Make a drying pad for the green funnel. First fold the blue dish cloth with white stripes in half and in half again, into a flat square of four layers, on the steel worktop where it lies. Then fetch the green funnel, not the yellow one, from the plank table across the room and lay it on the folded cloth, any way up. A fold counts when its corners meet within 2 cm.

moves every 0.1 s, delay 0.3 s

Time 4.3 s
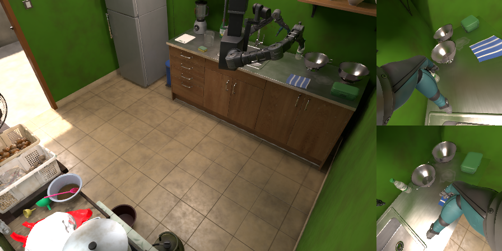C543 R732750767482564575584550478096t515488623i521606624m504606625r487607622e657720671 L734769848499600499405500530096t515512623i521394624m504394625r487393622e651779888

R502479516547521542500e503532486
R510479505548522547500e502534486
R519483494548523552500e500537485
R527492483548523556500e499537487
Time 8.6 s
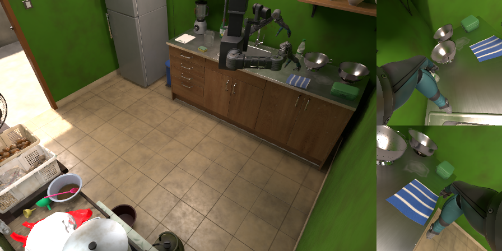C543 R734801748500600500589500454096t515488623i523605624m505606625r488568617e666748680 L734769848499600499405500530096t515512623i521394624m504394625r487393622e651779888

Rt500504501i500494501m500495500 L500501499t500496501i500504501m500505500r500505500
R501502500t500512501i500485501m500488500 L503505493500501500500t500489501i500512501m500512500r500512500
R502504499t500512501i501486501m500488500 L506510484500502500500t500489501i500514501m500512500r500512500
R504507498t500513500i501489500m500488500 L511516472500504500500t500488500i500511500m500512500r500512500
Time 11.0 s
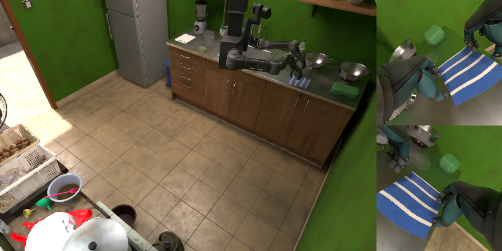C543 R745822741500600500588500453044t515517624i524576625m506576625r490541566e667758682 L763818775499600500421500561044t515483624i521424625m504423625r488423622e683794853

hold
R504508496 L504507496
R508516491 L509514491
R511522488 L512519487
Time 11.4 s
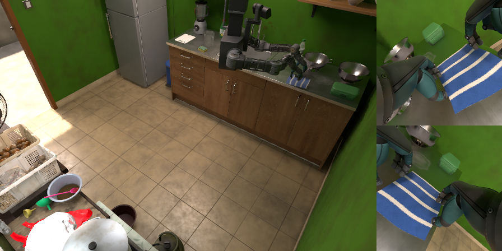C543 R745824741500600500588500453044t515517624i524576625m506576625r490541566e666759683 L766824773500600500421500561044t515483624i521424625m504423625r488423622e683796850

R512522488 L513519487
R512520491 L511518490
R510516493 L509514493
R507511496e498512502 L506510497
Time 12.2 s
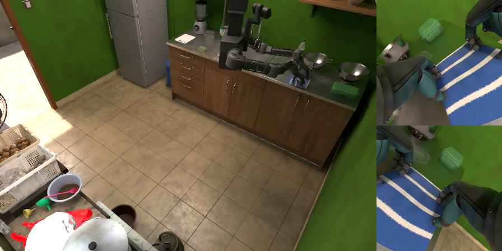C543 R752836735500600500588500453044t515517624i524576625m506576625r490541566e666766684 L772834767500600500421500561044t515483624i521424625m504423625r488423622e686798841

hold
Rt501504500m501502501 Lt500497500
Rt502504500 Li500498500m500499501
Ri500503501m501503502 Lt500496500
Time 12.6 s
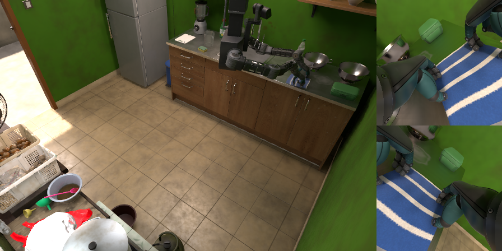C543 R753836735500600500588500453045t514515624i524574625m506575624r490541566e665769684 L773835766501600500421501561045t515485624i521425625m504424625r488423622e686798841

R497508499t501506500i500496500m500497501 L497507501t500494500i500504500m500504500r500505500
R497506499m500496501 L497505501m500505500
R497505500i500495500m500496500 L497504501r500505500
R496505500t500505500i500496500m500496500 Lt500495500i500504500m500504500r500505500
Ri500496500m500496500 Lt500495500i500504500m500504500r500505500
Rt501500500i500495500m500496500 Lt500495500i500504500m500504500r500505500
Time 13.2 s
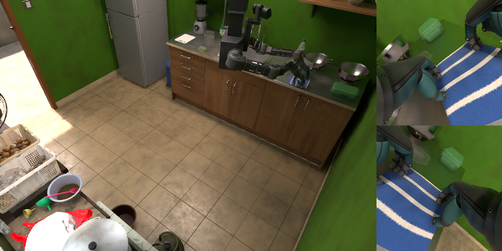C543 R753836735500600500588500453041t515517624i524572625m506573625r490541566e665769684 L773834766501600500421501561040t515483624i521427625m504428625r488427622e686799841

Ri500496500m500496500 Lt500494500i500504500m500504500r500505500
Ri500495500m500496501 Lt500494500i500504500m500504500r500505500
Ri500495500m500496501 Lt501493499i500504500m500504500r500505500
Ri500495500m500496500 Lt501493499i500504500m500505500r500505500
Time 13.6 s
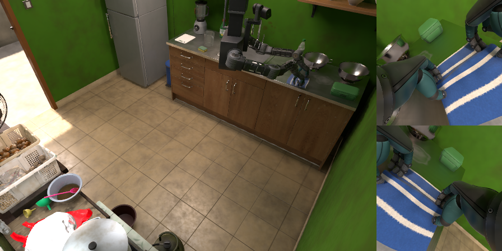C543 R752836735500600500588500453033t515519624i524567625m506567625r490541566e665769684 L773834767500600500421500561032t515479625i521432625m504433625r488434622e686799841

Ri500495500m500496500 Lt501493500i500504500m500505500r500505500
Ri500495500m500496500 Li500504500m500505500r500505500
Ri500495500m500496500 Lt500496500i500504500m500505500r500505500
Ri500494500m500496500 Lt500494500i500505500m500505500r500506500
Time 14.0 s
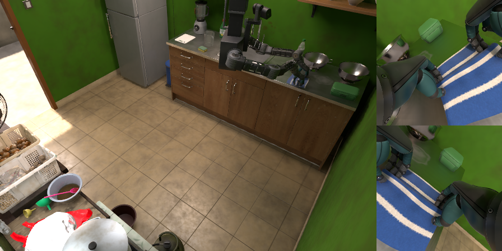C543 R753836735500600500588500453029t515518624i524562625m506562625r490541566e665769684 L773834766501600500421501561019t515472624i521437625m504439625r488440622e686799841

Ri500494500m500496500 Lt500494500i500505500m500505500r500506500
Ri500494499m500496500 Lt500494500i500505500m500505500r500506500
Ri500494499m500496500 Lt500493499i500505500m500505500r500505500
Ri500495499m500496500 Lt500492499i500505500m500505500
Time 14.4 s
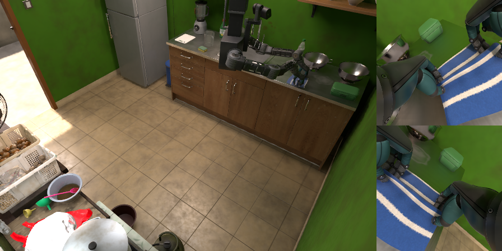C543 R753836735500600500588500453023t515518624i524555626m506557625r490541566e665769684 L773834766501600500421501561009t515468625i521443625m504445625r488447622e686799841

R497500500m500496501 L498500501i500505500m500505500
R497493500m500496501 L498493501t500493500i500506499
R498483499m500496500 L499483501t501486496i499508497m500504498
R500473499t500515498i498497499m499496497r500500499 L501473501t503473489i498515493m501509495
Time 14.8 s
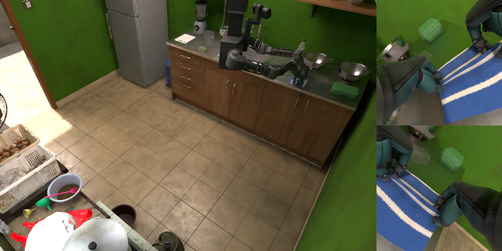C543 R752836735500600500588500453016t515519624i524548625m506551625r490541566e665769684 L773834766501600500421501561000t515464625i521448626m504450626r487453622e686799841

R502470498499500498500t502527494i496491497m499492495r500500497 L503471500499500498500t504465482i497520490m501512493
R502474498496500494500t503534489i495487494m498488492 L503474499497501494500
R502479498494500491500t502526490i496488494m499489494r500500497 L502479498495501491500t504466483
R503483498493500489500r500500497 L503482499493500489500
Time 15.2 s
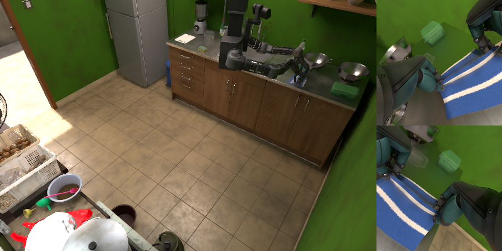C543 R752828735500600500588500453004t515527623i523546624m506546623r490541566e665767682 L773827767501600500421501561000t514462625i521449626m505451626r488453622e687797841

R504483498493500488500t502526490m498490495e501488498 L505483498492500488500i496520491
R505485497492500487500t502527489m499490494r500500497 L505485497492500487500
R505488496492500487500 L505488497492500487500
R505493497492500488500t502527489r500501497 L505493496493500487500
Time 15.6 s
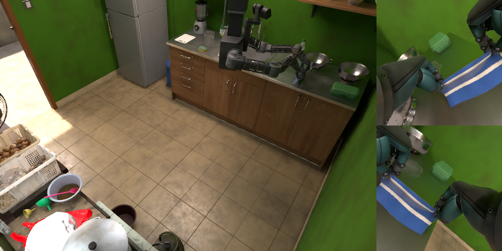C543 R754820734513599492588485454000t516533623i523545624m505542622r490541561e666763681 L774818766513599492422516561000t516461625i523450626m506451626r488453622e686796844

R505496497493500489500r500501497 L505497497494500489500
R505498497494500491500 L504498497494500491500
R503499498496500494500r500501498 L503500498496500494500
R501500500
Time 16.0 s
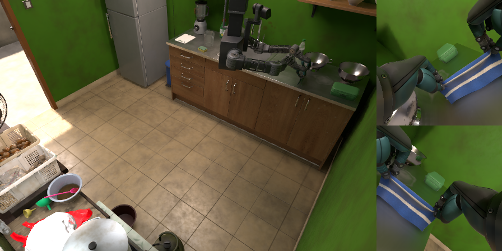C543 R756815732528594482584467457000t517534623i523546624m506542623r490541559e666759681 L777814764528594482426533558000t515462625i522450626m506451626r488453622e682799848

R500501500500500499500r500501499
hold
R500500500
hold
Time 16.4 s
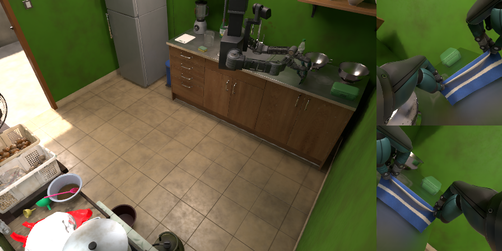C543 R757814731536590476580457459000t517534623i523546624m506543623r490543556e666760681 L778813763536590477429543556000t515462625i522450626m506451626r488453622e680802848

hold
hold
hold
hold
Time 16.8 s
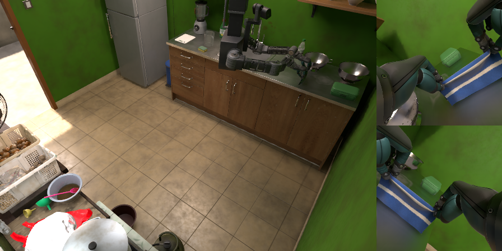C543 R757814731536590477580457459000t517534623i523546624m506543623r490543555e666760681 L778813763536590477429543556000t515462625i522450626m506451626r488453622e680802848

hold
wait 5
R494508503498500497500 L495507503498500497500
R488515507497500495500 L488515507497501494500
R480523512496500494500 L480523511496501494500
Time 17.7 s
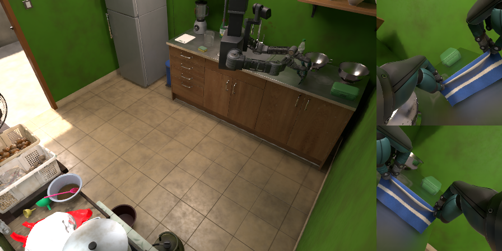C543 R758814731536590477580457459000t517534623i523546624m506543623r490543555e666760681 L778813763536590477429543556000t515462625i522450626m506451626r488453622e680802848

R478524514497500495500e498522507 L477525514497500495500
R477524514498500496500e495532505 L477524514498500496500
R476523514e493533503 L475523515
R474521515e492532504 L474521515
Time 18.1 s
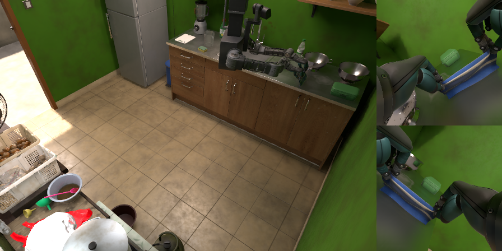C543 R752821734542587473578450461000t517534623i523546624m506543623r490543555e666763683 L773819766542587473432550554000t515462625i522450626m506451626r488453622e674805853

R474519515e490533504 L474520515
R477515513500501500500e490530505 L478515513
R482511510e491524505 L482511511
R491506507e495513504 L490506506
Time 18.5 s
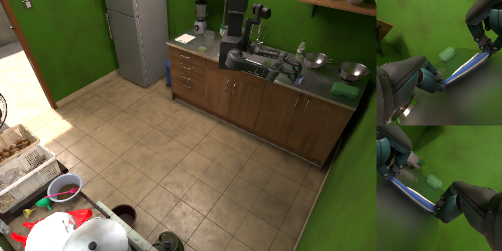C543 R743829740544585472576448462000t517534623i523546624m506543623r490543555e664775684 L763828773544585472434552553000t515462625i522450626m506451626r488453622e662808861

Re498506502
hold
hold
hold
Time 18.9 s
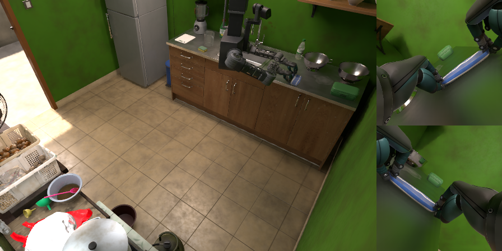C543 R736833744544585472576448461000t517534623i523546624m506543623r490543555e660785686 L757832777544585472434552553000t515462625i522450626m506451626r488453622e655808866

hold
Rt501523491i496490495m499494495r500500501 Lt503470486i497516493m499509495r500497500
Rt500508498i501507502m501510501r500498505 Lt501490495i499500499m498495499r499489501
Rt499490501i502523502m501523502r500498508 Lt500513499i499483501m498477501r498472502
Rt498481502i502525501m500526503r500500507 Lt500522500i499476501m499476500r499475500
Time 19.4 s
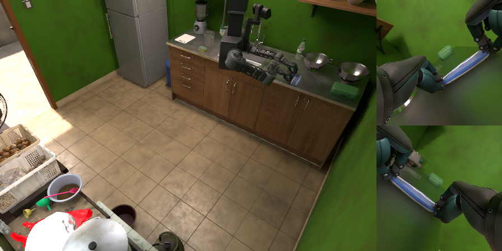C543 R737833744544585472576448461000t517534623i523546624m506543623r490543555e660785686 L757832777544585472434552553000t515462625i522450626m506451626r488453622e655809866

Rt498480502m499519501r500499506 Lt500524501i499480500m500484499r501483499
Ri499511499m500513500 Lt500512500i499488499m500492499r502494498
Rt499491500m500507500 Lt500509500m500496499r501498499
Rt499491500 Lt500508500
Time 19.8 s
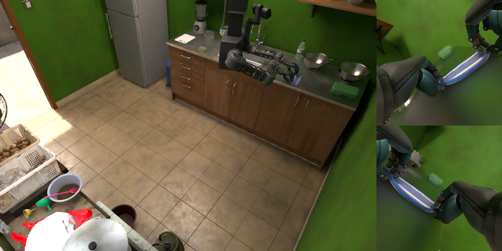C543 R737833744544585472576448461022t516527624i525566627m507564625r490541563e660785686 L757832777544585472434552553022t515471624i522436627m504432627r486429623e655809866

Rt499490501 L498502501t499509501
R498502500t499490501 Lt499509501
Rt500490501 Lt499509501
Rt500490501
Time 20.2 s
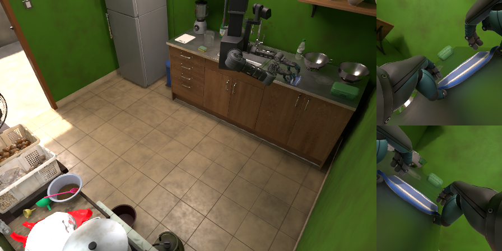C543 R737833744544585472576448461039t515522623i524576626m506576625r490540566e660785686 L758831777545585472434553553040t515479623i521424626m504424625r488423622e655808866

R496503501501500502500t499489501 L497504501501500502500t500508501
R494503503502500505500 L495504503503500505500t500509501
R491504505505499509500t499489501 L492504505505500509500
R489505506507499513500 L490505507507500513500
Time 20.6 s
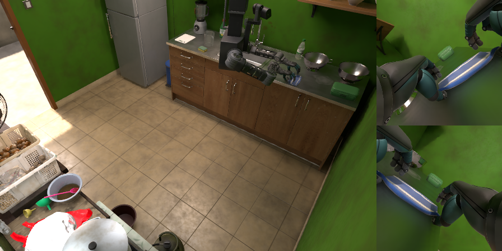C543 R737832744544585472576448461041t515520624i524577626m506576625r490540566e660785686 L758831777545585472434553553043t515481624i521424626m504424625r487423622e655808866

R486505507509500515500t500489501 L486505508509500515500t500509500
R482504510509500516500 L482504510510500516500
R481496510510500516500 L481495511510499516500
R485482508510500517500e502494496 L486481509509499517500
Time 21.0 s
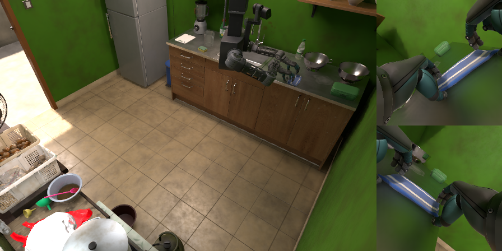C543 R735833746535591478581458458043t515518624i524577626m506576625r490540566e660786685 L756831778536591477429542556044t515482624i521424626m504424625r487423622e658805868

R494475504507496513500t500502500 L495465508507500514500t500498500
R504480501503489507500t500507500 L507455509505500509500t500494500
R507491500501484503500t500508499 L512451512504500506500t500493500
R508496500500482502500 L514451513503500505500
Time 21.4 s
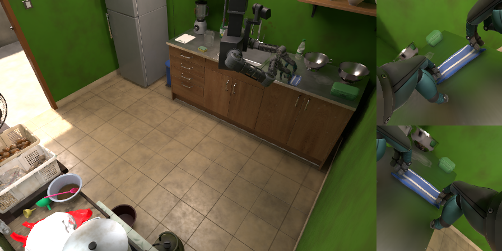C543 R727829751512599493588486454053t515508625i524577626m506576625r490540566e659786683 L748828783512599492422515561052t515490624i521424626m504424625r487423622e664799870

R509497500500481501500 L516452513502501504500
R510497499500481501500t500501500 L516455513502501503500
R509497499500481501500 L513461511502500503500
R509497499500482501500e499491487 L509470508501500503500
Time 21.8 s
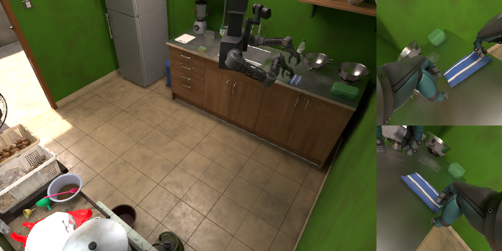C543 R729825751508600496596492474045t515517624i524577626m506576625r490540566e660783679 L752809788504600497421505562045t515483624i521424626m504424625r487423622e673791868

R510497499500482501500 L506481505
R510497499500482501500
R509498499500481501500 L500499501501500500500
R509498499500481501500
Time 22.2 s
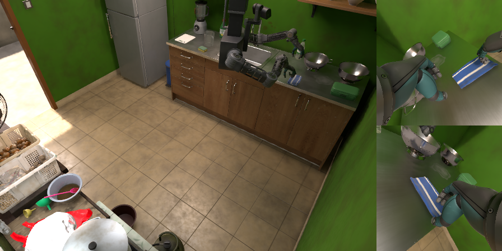C543 R733824751507600498600493497044t515517624i524577626m506576625r490540566e659780673 L757795792500600499422501562044t515483624i521424626m504424625r487423622e680785865

R509497499500482501500
R509497500500482501500
R509498500499482501500
R510498499499482501500
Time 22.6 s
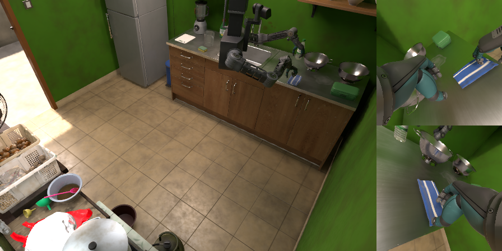C543 R737823750505600499596495526044t515517624i524577626m506576625r490540566e658778670 L757793792500600500422500563044t515483624i521424626m504424625r487423622e681784864

R510497499500482501500
R510497499500481501500
R509498499500481501500
R509498500500482501500
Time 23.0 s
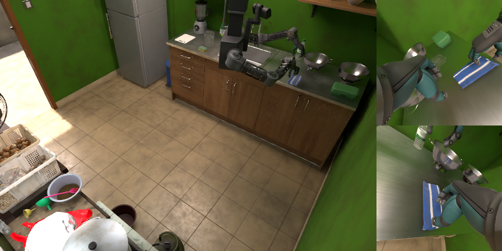C543 R740823750503600499588497547044t515517624i524577626m506576625r490540566e659776669 L757793792500600500422500562044t515483624i521424626m504424625r487423622e681784864

R509498500500482501500
R509498500500482501500
R508498500499485501500
R506499499499489501500
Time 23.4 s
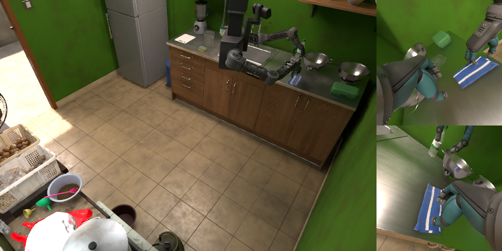C543 R744822750502600500573499568044t515517624i524577626m506576625r490540566e660775671 L757793792500600500422500562044t515483624i521424626m504424625r487423622e681784864

R504499500499493500500
R502500499500496500500
hold
hold
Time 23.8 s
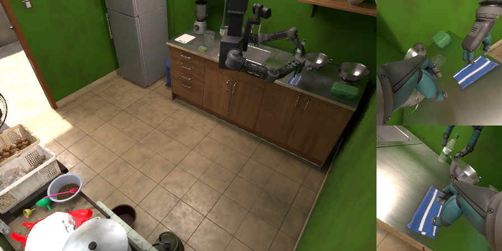C543 R747821749500600500556500583044t515517624i524577626m506576625r490540566e662774677 L757793792500600500422500562044t515483624i521424626m504424625r487423622e681784864

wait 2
R503507505500501500500
R506513511500502500500
R509519516500502500500e504501521
R510520518500502500500e505497524
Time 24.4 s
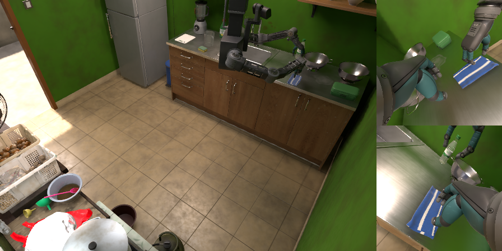C543 R748820749500600500554500584044t515517624i524577626m506576625r490540566e663774678 L757793792500600500422500562044t515483624i521424626m504424625r487423622e681784864

R510520516e505496526
R509518515500501500500e503496526
R508515512e502497524
R506512509e501498519
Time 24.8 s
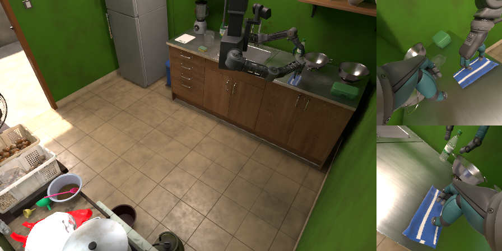C543 R751827755499600500556500583044t515517624i524577626m506576625r490540566e664774686 L757793792500600500422500562044t515483624i521424626m504424625r487423622e681785864

R503509504
R501507501
R500507500
R500507500
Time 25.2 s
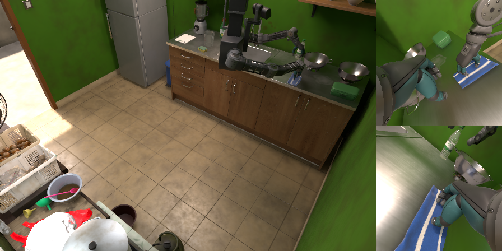C543 R754833760499600500557500582044t515517624i524577626m506576625r490540566e666773696 L757793793500600500422500562044t515483624i521424626m504424625r487423622e681785864

hold
hold
hold
Rt500505500i500495500m500495500
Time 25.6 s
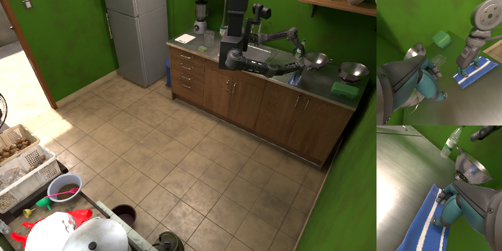C543 R755836760499600500557500582044t515517624i524577626m506576625r490540566e665773697 L757793792500600500422500562044t515483624i521424626m504424625r487423622e681784864

hold
Ri500495500m500495500
Rt500505500i500495500m500495500
Ri500494500m500495500
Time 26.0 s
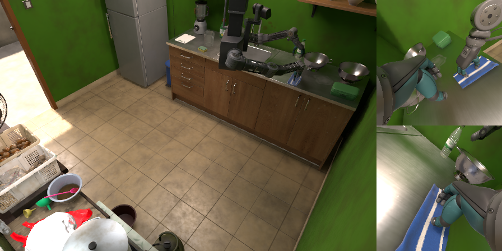C543 R755836760499600500557500582044t515517624i524575626m506575625r490540566e665773698 L758793792500600500422500562044t515483624i521424626m504424625r487423622e681785864

Rt499500500i500494500m500495500
Ri500494500m500495500
Ri500494500m500495500
Ri500494500m500495500
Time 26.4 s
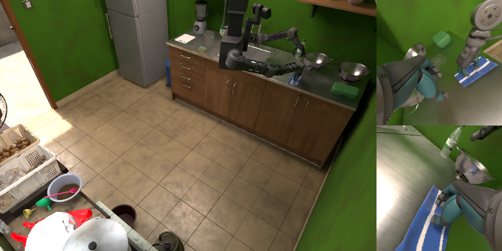C543 R755835760499600500557501582035t515519625i524569626m506568625r490540566e665773698 L758793792500600500422500562044t515483624i521424626m504424625r487423622e681785864

Rt500501500i500494500m500495500
Ri500494500m500495500
Rt500507499i499496499m500498499
Rt501521496i498491496m500493496r500500498
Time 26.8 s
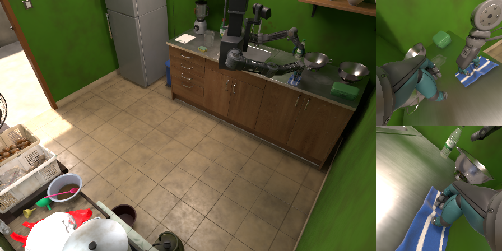C543 R755835760500600500557500582028t515517624i524561626m506561625r490540566e665773698 L758793792500600500422500562044t515483624i521424626m504424625r487423622e681785864

Rt503531491i497487494m499489494r500500497
Rt503530491i498487495m499488495r500500497
Rm499491497r500500497
Rt502519493i498490497m500491497r500500497
